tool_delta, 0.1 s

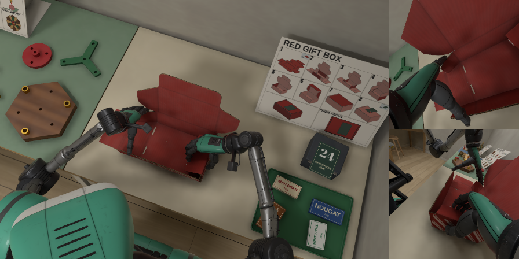R 43 1166 386, -24 94 -24, -90 -13 41, 54, tips 15 12 124, 21 81 125, 4 82 125, -12 82 122, -27 84 109. L -171 1156 479, 4 97 -25, -23 -23 -94, 96, tips 17 29 115, 27 -146 94, 4 -153 101, -17 -145 98, -39 -123 85. Base. Camera 1226, 2 92 40, 100 -2 0

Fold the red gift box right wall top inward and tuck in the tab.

R500500500500500500498t500502500i500500500r500498501l500501500 L499506503500499500500t500502499i499501502m500499499r500500500l500500500
